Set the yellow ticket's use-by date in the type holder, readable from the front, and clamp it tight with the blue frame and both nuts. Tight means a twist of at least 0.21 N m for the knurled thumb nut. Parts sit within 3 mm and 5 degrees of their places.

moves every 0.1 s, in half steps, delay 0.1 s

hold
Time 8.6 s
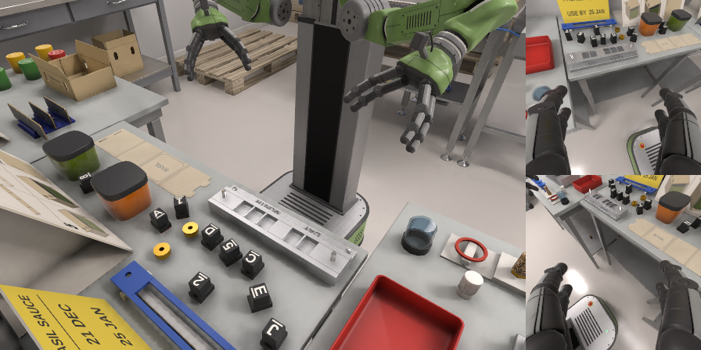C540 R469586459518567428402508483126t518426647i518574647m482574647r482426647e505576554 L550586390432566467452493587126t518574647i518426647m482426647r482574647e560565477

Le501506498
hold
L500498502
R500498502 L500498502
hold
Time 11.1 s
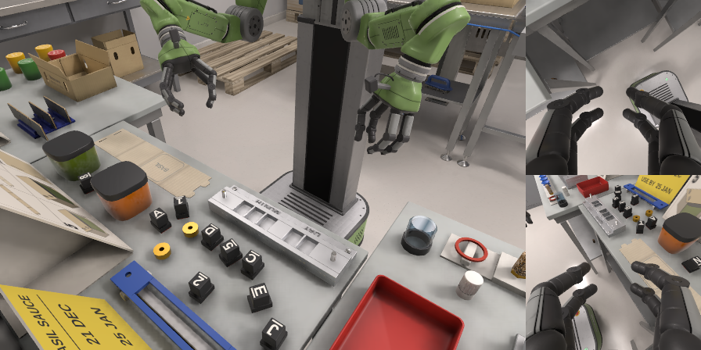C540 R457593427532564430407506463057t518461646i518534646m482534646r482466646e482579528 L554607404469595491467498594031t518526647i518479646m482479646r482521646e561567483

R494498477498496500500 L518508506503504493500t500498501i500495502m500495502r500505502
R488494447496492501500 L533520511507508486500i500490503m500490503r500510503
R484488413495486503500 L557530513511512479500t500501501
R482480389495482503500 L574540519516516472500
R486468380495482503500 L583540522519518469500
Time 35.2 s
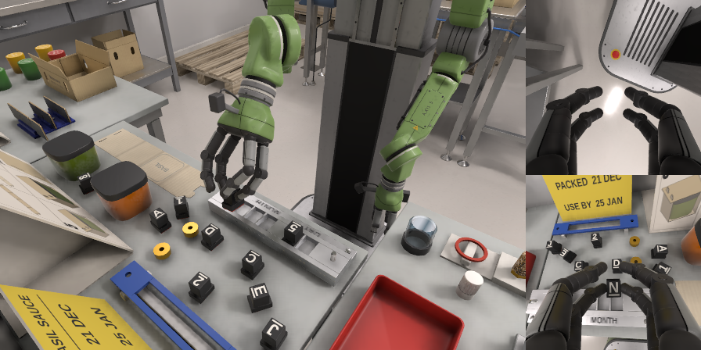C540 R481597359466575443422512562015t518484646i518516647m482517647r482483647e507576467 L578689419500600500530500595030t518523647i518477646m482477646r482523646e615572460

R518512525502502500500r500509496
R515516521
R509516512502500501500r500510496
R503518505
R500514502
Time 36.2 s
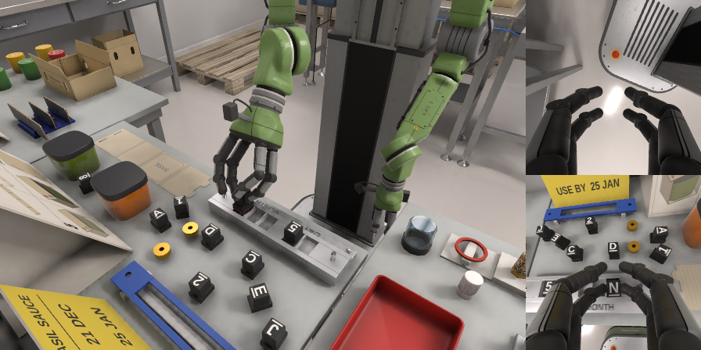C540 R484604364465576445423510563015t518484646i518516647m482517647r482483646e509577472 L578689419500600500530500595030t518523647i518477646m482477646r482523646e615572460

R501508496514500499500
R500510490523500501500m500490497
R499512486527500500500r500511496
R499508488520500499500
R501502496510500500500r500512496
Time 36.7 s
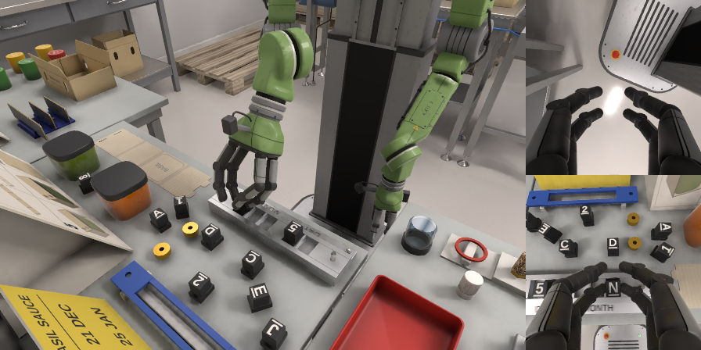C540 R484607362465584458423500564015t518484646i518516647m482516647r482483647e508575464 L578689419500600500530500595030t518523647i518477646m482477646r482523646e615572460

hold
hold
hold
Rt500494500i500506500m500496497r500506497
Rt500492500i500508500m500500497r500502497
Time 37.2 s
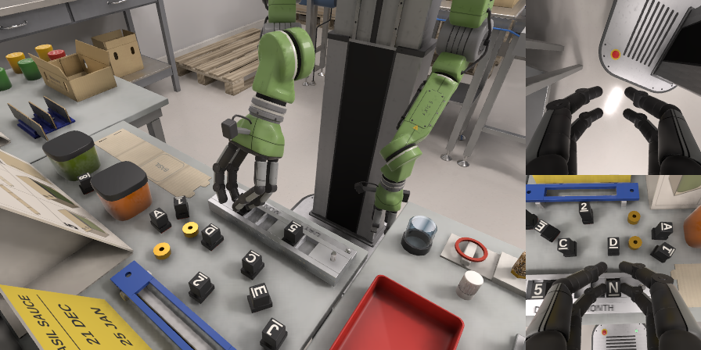C540 R484607362465585460423498564017t518483646i518517647m482517647r482483647e508573461 L578689419500600500530500595030t518523647i518477646m482477646r482523646e615572460

Rm500501497r500501497
Rm500501498r500499498
Rm500502499r500498499
Rm500502500r500497500
Rm500503501r500496501
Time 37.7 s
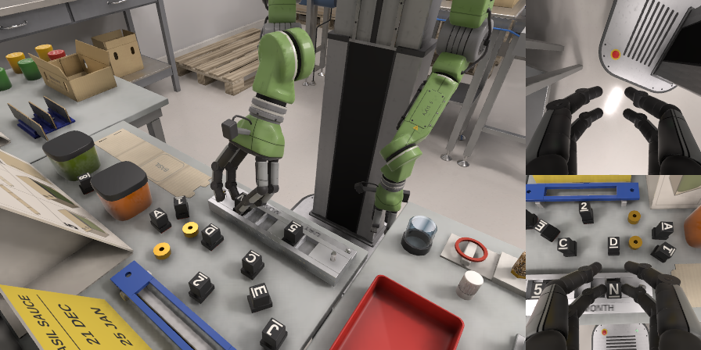C540 R484607362465585460423498564031t518477646i518524647m482520644r482481644e508574461 L578689419500600500530500595030t518523647i518477646m482477646r482523646e615572460

Rm500504502r500496502
Rr500496502
hold
Rm500501501
R499490502t500494501i500505500m500506501r500494501
R499472502
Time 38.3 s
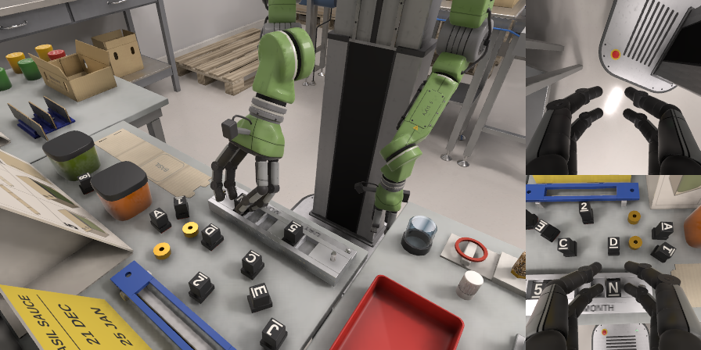C540 R484606362465585460423498564033t518476646i518524647m482524647r482476646e508573461 L578689419500600500530500595030t518523647i518477646m482477646r482523646e615572460

R484464500497502503500t500495500r500495500
R454468498490502509500m500502500
R427482497481504515500
R408496495477506518500
R404502494476506520500
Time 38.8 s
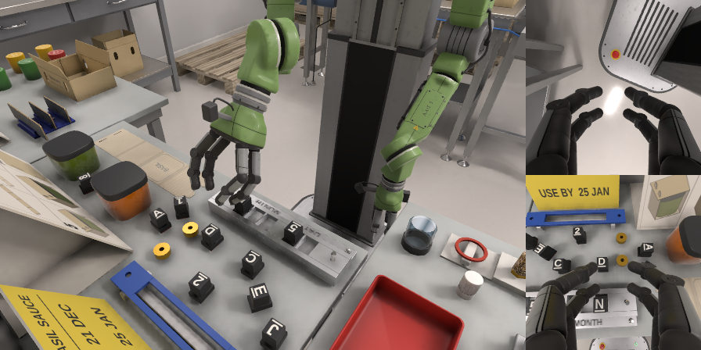C540 R470600361457576452425499566042t518471646i518529647m482529647r482471647e506575464 L578689419500600500530500595030t518523647i518477646m482477646r482523646e615572460

R410504494478504520500
R421504496479504517500
R434502497481504515500
R446502498485502514500
R459502499488502511500
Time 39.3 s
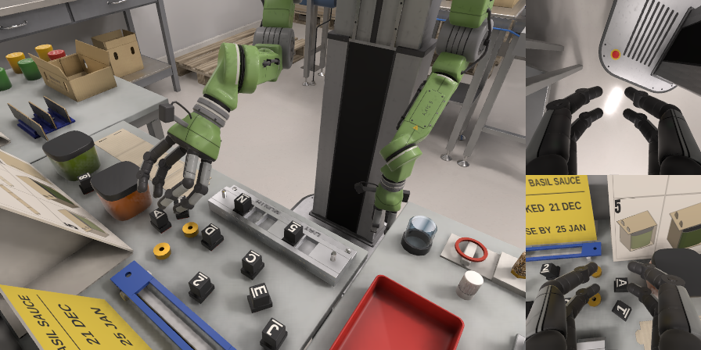C540 R451601359446562443427500569042t518471646i518529647m482529647r482471647e504578467 L578689419500600500530500595030t518523647i518477646m482477646r482523646e615572460

R473502500493502506500
hold
hold
hold
hold
R500514502t500502500i500497500m500497500r500503500
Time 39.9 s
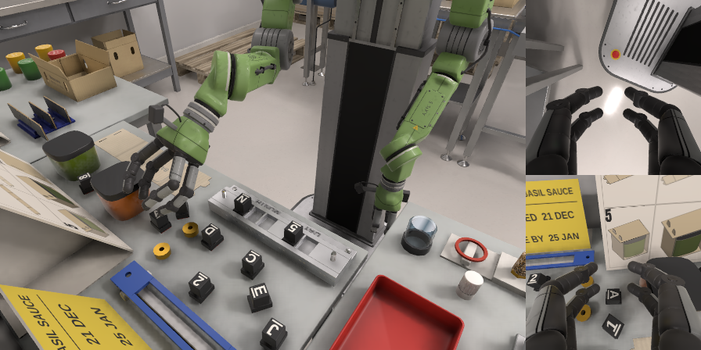C540 R446601359443558441428500569042t518471646i518529647m482529647r482471647e503579468 L578689419500600500530500595030t518523647i518477646m482477646r482523646e615572460

R500528502t500505500i500495500m500495500r500505500
R501532504
R501528504t500502499i500496499m500496499r500503499
R501524504t500508498i500488497m500488497r500512497
R500518502t500501500i500499500m500499500r500501500
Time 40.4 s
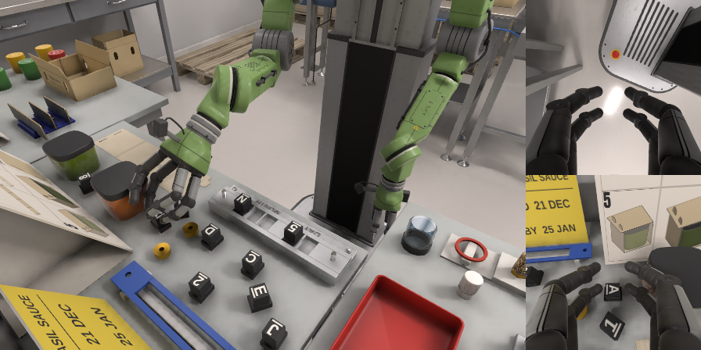C540 R447608359443558441428500569030t518476646i518522646m482522646r482477646e503580470 L578689419500600500530500595030t518523647i518477646m482477646r482523646e615572460

R500510502t500500501i500502501m500502501
hold
Rr500497501
Rm500501500
Rt500503500i500497500m500496500r500502500
Rt500505500i500495500m500494500r500505500
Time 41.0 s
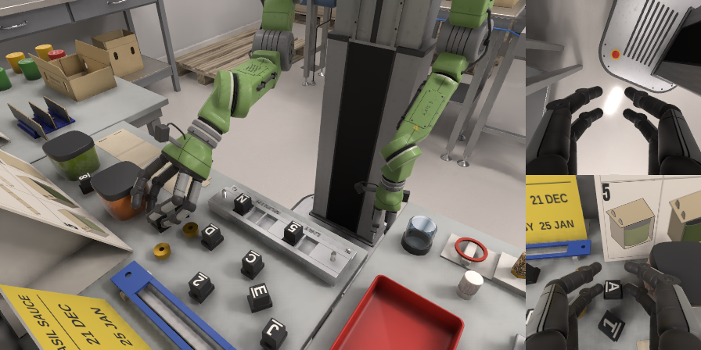C540 R447610359443558441428500569030t518477647i518523647m482523647r482476647e503580470 L578689419500600500530500595030t518523647i518477646m482477646r482523646e615572460

Ri500495500
Rt500504500i500496500m500496500r500505500
Rt500503500i500495499m500495499r500504499
Rt500506498i500490497m500489496r500510497
Rt500509496i500486494m500485493r500515494
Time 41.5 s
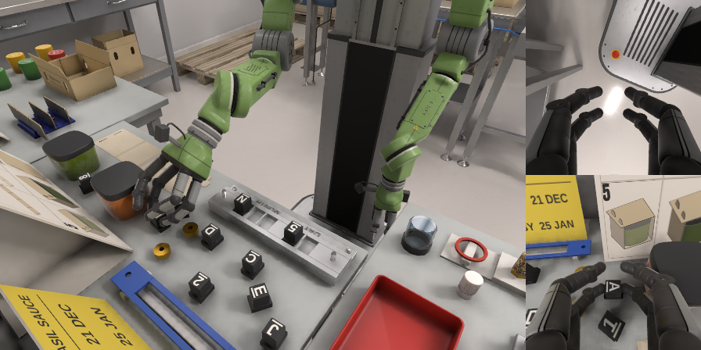C540 R447610359443558441428500569015t518484646i518515646m482517647r482481647e503580470 L578689419500600500530500595030t518523647i518477646m482477646r482523646e615572460

Rt500499500i500502501m500499500r500502500
R500494500t500496502r500503500
R500478500m500500501
R504462501500498502500
R516452500502482501500r500504499
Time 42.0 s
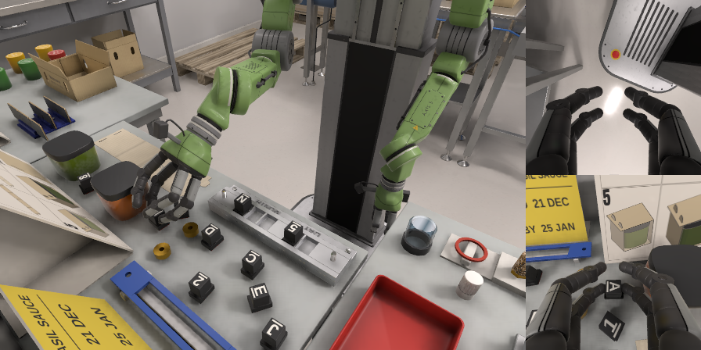C540 R447606359444557441427500569017t518483647i518517647m482519647r482481647e503579470 L578689419500600500530500595030t518523647i518477646m482477646r482523646e615572460

R529450499504466501500
R543460500504452501500m500497499
R553472498506442501500r500504499
R552482496506438501500m500496498e495502514
R546490495507438503500e490502502
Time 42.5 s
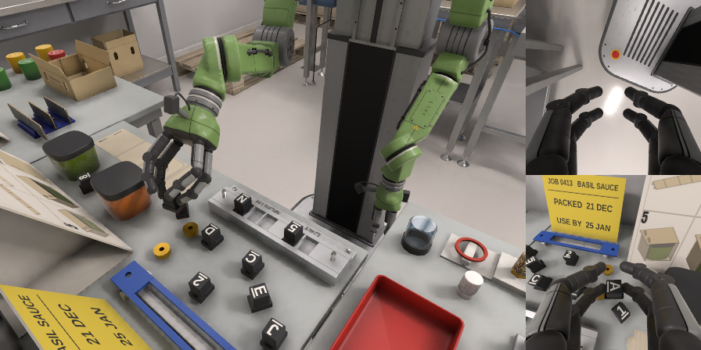C540 R458597358468560426407496537018t518483647i518517647m482519647r482482647e503579474 L578689419500600500530500595030t518523647i518477646m482477646r482523646e615572460

R546496495505438503500m500495498r500504499e486498495
R548496495505438503500e482494486
R551500496505438503500r500505499e478492478
R550500494505438503500e476490469
R550500494505436505500m500495499e472486461
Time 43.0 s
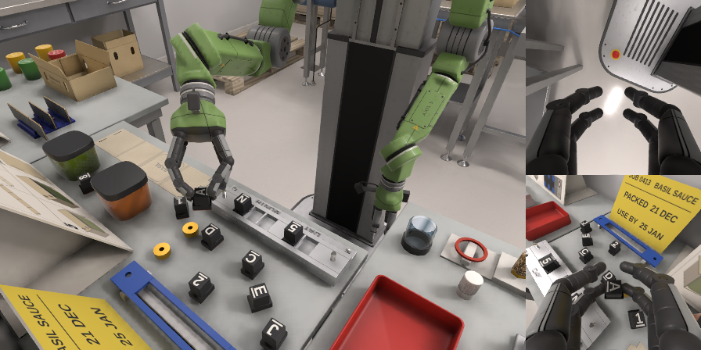C540 R472596357509563423402492482018t518483647i518517647m482519647r482482647e500578472 L578689419500600500530500595030t518523647i518477646m482477646r482523646e616573460

R552498492503436505500m500494498r500505498e471482455
R550498492503438505500e473478453
R550500492503440505500e474476449
R544500494503448503500m500494498r500506498e478478452
R534500496501458504500e483480461
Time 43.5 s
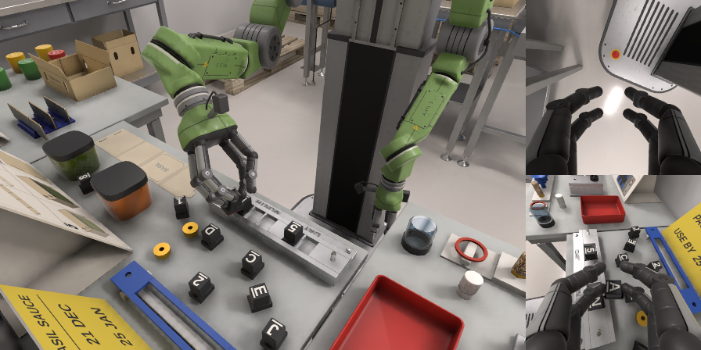C540 R487597355546567442429488430018t518483647i518517647m482518647r482482647e492572458 L578689419500600500530500595030t518523647i518477646m482477646r482523646e616573460

R520498499500476502500m500493499e491486478
Re496494491
hold
Rm500493498r500507498
hold
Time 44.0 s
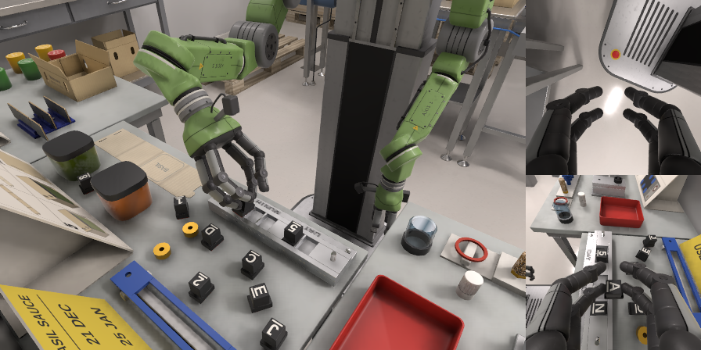C540 R490596355552567447437488423018t518483647i518517647m482518647r482482647e491571455 L578689419500600500530500595030t518523647i518477646m482477646r482523646e616572460

R500500502
R508506508500498502500m500492497
R516512517
R519514520502500501500r500508497
R519516520503500503500
R514516515
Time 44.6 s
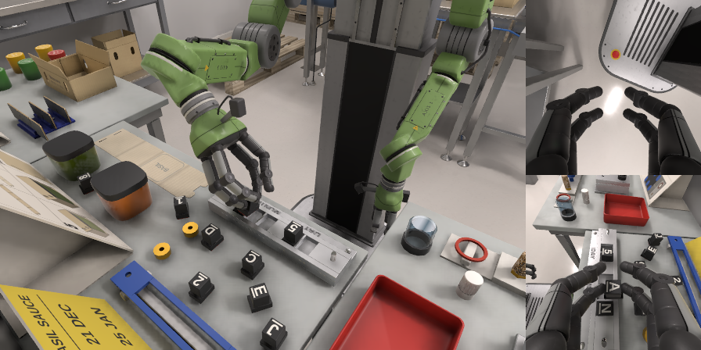C540 R492599357551568448438488423018t518483647i518517647m482518647r482482647e493572458 L578689419500600500530500595030t518523647i518477646m482477646r482523646e616572460

R508518508m500492497
R503514503
R500512502r500509497
R500508502m500492497
R502506501
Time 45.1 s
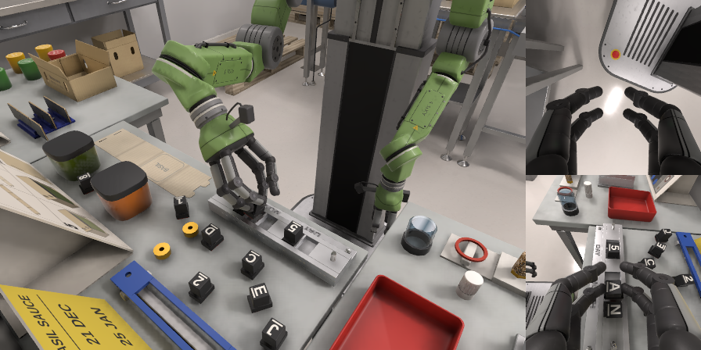C540 R494603359550569449438487422018t518483647i518517647m482518647r482482647e495574460 L578689419500600500530500595030t518523647i518477646m482477646r482523646e616572460

R504504501
R505504503
R500506502500500492500
R492506502500500482500r500510497
R486508501500500475500m500491497
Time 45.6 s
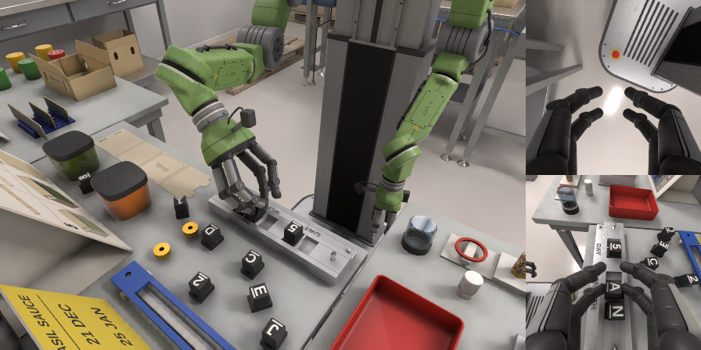C540 R495605359553567449438490422018t518483647i518517647m482518647r482483646e494574460 L578689419500600500530500595030t518523647i518477646m482477646r482523646e616572460

R486508501500500475500
R490504500500500484500
R496500501m500490496
hold
hold
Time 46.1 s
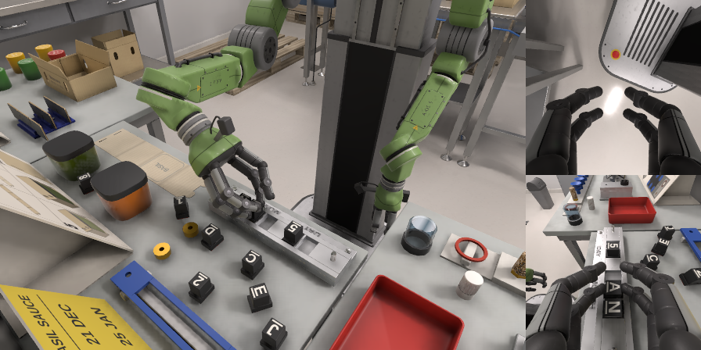C540 R492606359562559449437499422018t518483647i518517647m482518646r482482647e491573458 L578689419500600500530500595030t518523647i518477646m482477646r482523646e616572460

Rt500496500i500504500m500495497r500505497
Rt500492500i500508500m500500498r500501498
Rm500501498r500499498
Rm500502499r500498499
Rm500502500r500498499
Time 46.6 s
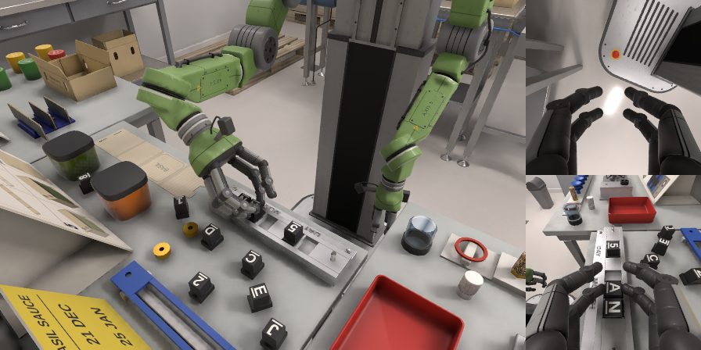C540 R492606359562559449437499422032t518476647i518524647m482519645r482481645e491573458 L578689419500600500530500595030t518523647i518477646m482477646r482523646e616572460

Rm500504501r500497500
Rm500505502r500496501
Rr500496502
hold
hold
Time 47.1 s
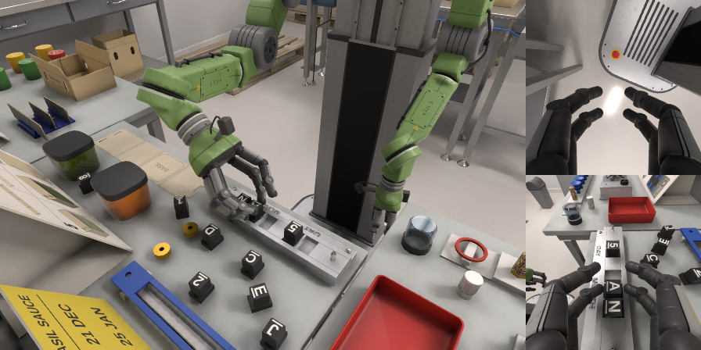C540 R492606359562559449437499422034t518475647i518525647m482525647r482475647e491573458 L578689419500600500530500595030t518523647i518477646m482477646r482523646e616572460

hold
hold
R502500501
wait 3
R500482502t500496500i500504500m500504500r500496500
R497466503
R474460510498504499500m500504500
R446464517497510497500
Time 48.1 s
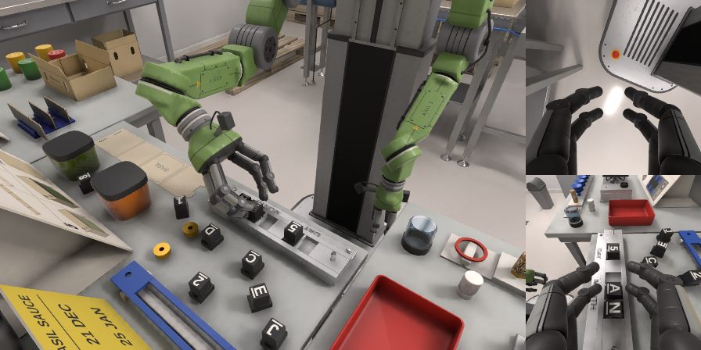C540 R492602359562559449437499422040t518472647i518528647m482528647r482472647e490573458 L578689419500600500530500595030t518523647i518477646m482477646r482523646e616572460

R425474522497512495500
R413484525497514495500
R417492522495512495500
R425492520495512495500
R439494519497510497500
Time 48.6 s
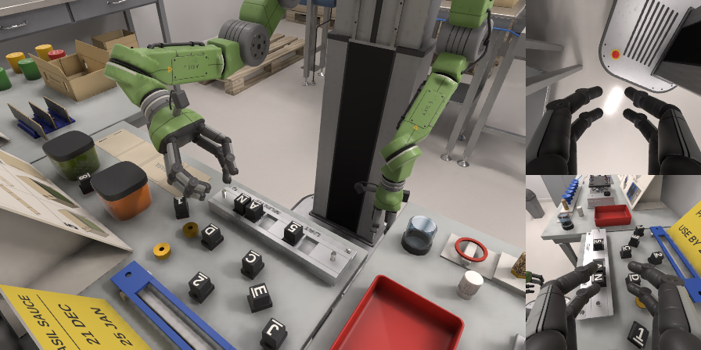C540 R471597364558554440428499430042t518471647i518529647m482529647r482471647e483571461 L578689419500600500530500595030t518523647i518477646m482477646r482523646e616572460

R448494516498508499500
R460496512498506499500
R471496509498506499500
R485496506
hold
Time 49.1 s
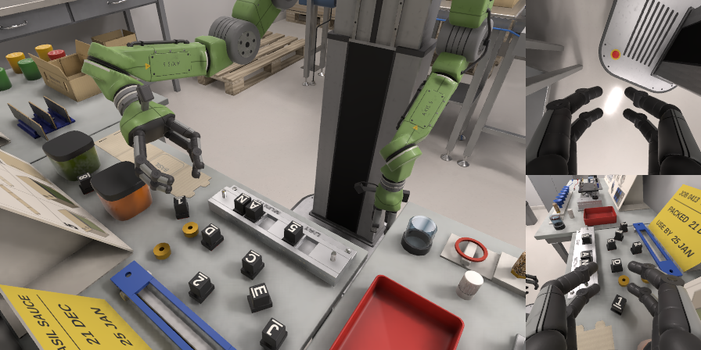C540 R460596367556552435424500435042t518471647i518529647m482529647r482471647e480570462 L578689419500600500530500595030t518523647i518477646m482477646r482523646e616572460

hold
hold
hold
B501500501
B508499510
B520498527
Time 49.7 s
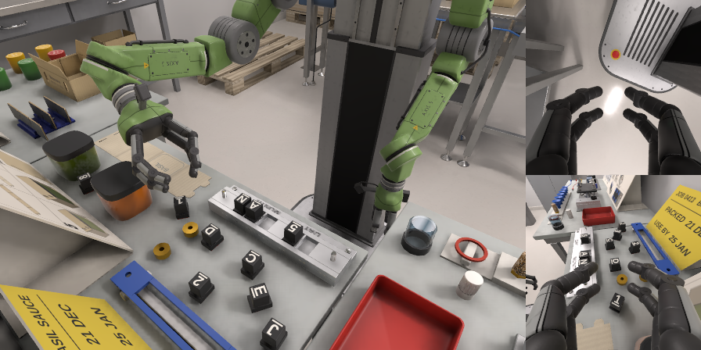C540 R460595366556552435425499434042t518471647i518529647m482529647r482471647e479570460 L578689419500600499529501596030t518523647i518477646m482477646r482523646e615572459

B534497545
B543497556
B546497560
B543497556
B534497546
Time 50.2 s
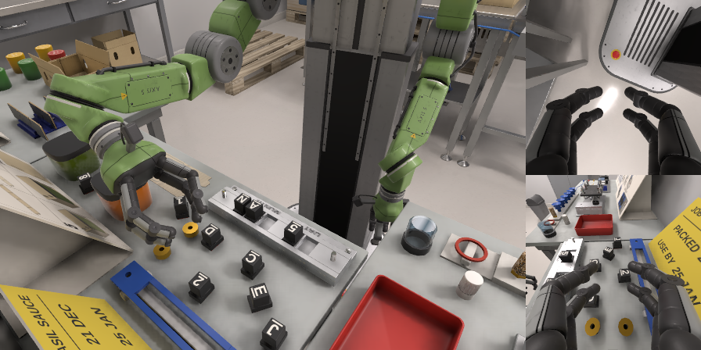C540 R468596331568552447439500421042t518471647i518529647m482529647r482471647e469570429 L574689406500600500510500599030t518523647i518477646m482477646r482523646e603572454

B521498528
hold
hold
hold
hold
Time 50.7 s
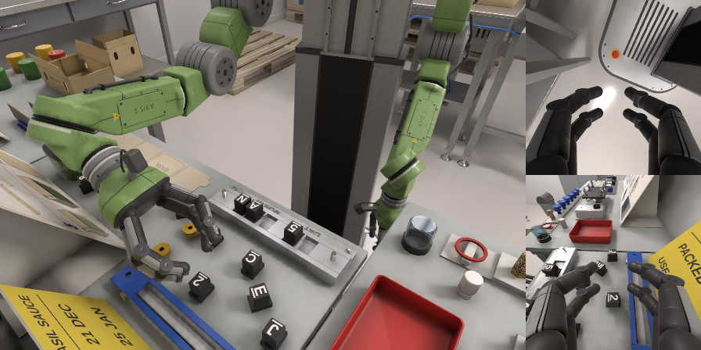C540 R473595325570552450443499418042t518471647i518529647m482529647r482471647e468570421 L574689405500600499506501600030t518523647i518477646m482477646r482523646e601572453

hold
hold
hold
hold
hold
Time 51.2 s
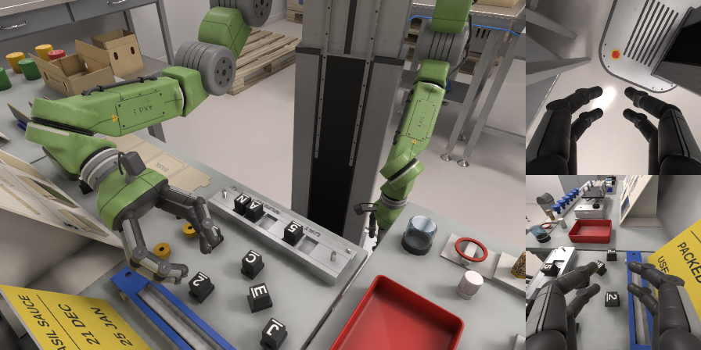C540 R472596324570552451443500418042t518471647i518529647m482529647r482471647e468570420 L574689404500600500506500600030t518523647i518477646m482477646r482523646e600572453

hold
R500514502t500502500i500498500m500498500r500502500
R502532500
R502540501t500508498i500489497m500489497r500511497
R503538503t500502500i500497500m500498500r500503500
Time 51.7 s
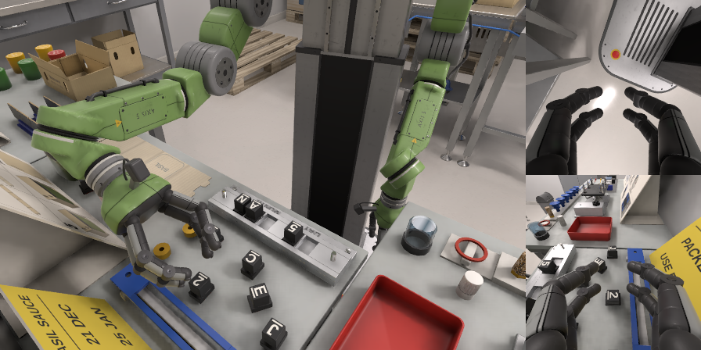C540 R472601324570552451443500418036t518474647i518526647m482526646r482474646e468571421 L574689404500600500506500600030t518523647i518477646m482477646r482523646e600572453

R503532503t500505499i500493499m500494499r500507499
R503528503t500510497i500486496m500486496r500514496
R500522502t500500501i500501501m500501501r500499501
R500518502t500497501i500505501r500495501
R500512502m500509503r500491503
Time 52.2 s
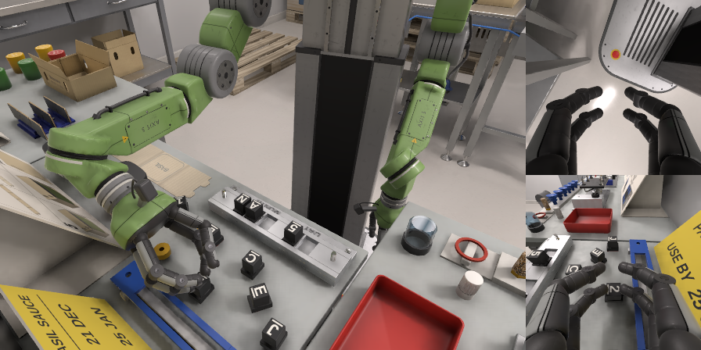C540 R472607324570552451443499418020t518480645i518517645m482518645r482482645e469572421 L574689404500600500506500600030t518523647i518477646m482477646r482523646e600572453

Rr500495501
Rm500501500r500498500
hold
Rr500501500
hold
Rt500505500i500496500m500495500r500505500
Rr500505500
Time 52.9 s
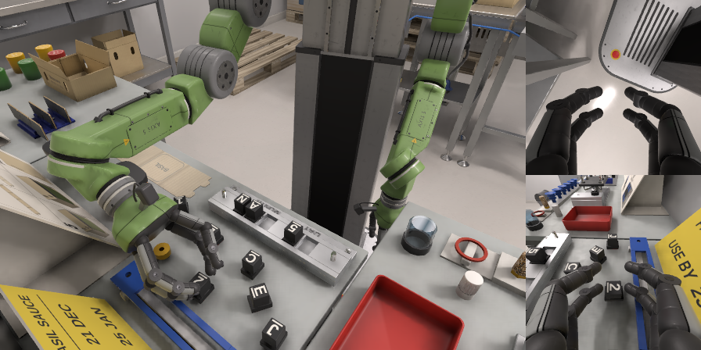C540 R472609324570552451443500418031t518477646i518524646m482524647r482477647e469572421 L574689404500600500506500600030t518523647i518477646m482477646r482523646e600572453

Ri500496500m500495500r500505500
Rt500503500i500496500m500496500r500504500
Rt500504499i500494498m500493498r500507498
Rt500510496i500486495m500485494r500515494
Rt500513495i500482493m500480492r500520492
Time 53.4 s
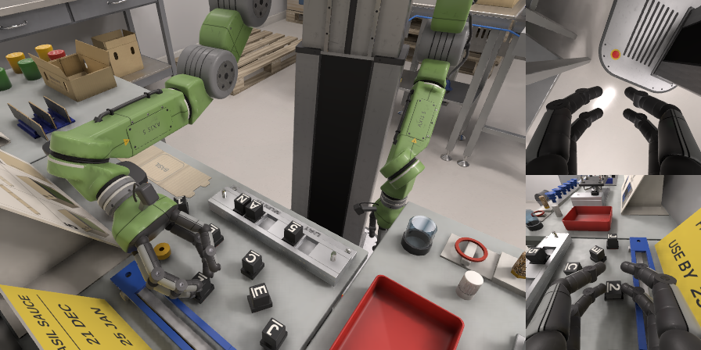C540 R472609324570552451443500418014t518485645i518515645m482518646r482482646e469572421 L574689404500600500506500600030t518523647i518477646m482477646r482523646e600572453

Rt500508496i500488495m500483493r500517493
Rt500501500i500497499m500486495r500514495
Rt500491505i500512506m500500501r500500501
R500490502t500491504
R500474502t500493503i500510504r500501501
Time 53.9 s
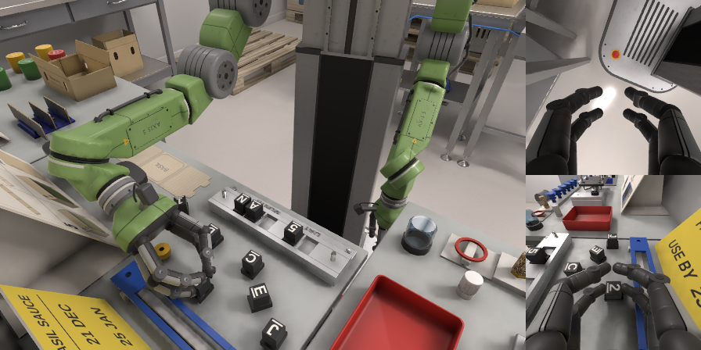C540 R472609324570552451443500418007t518487645i518510644m482518647r482481647e469572421 L574689404500600500506500600030t518523647i518477646m482477646r482523646e600572453

R511458504m500498500
R527446510500502502500r500503499
R552450519499502506500m500497499r500503499
R576462525498504511500
R589478530498504511500m500496499r500503499
